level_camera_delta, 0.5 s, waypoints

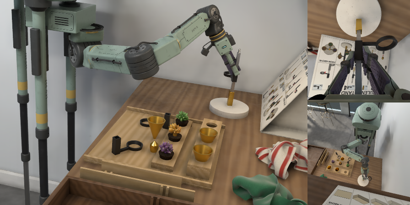R 362 443 1453, 56 83 2, -3 0 100, 18. Base. Camera 619, 3 39 92, 100 -9 0

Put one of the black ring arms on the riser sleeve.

R500531501499501500491 B500500500
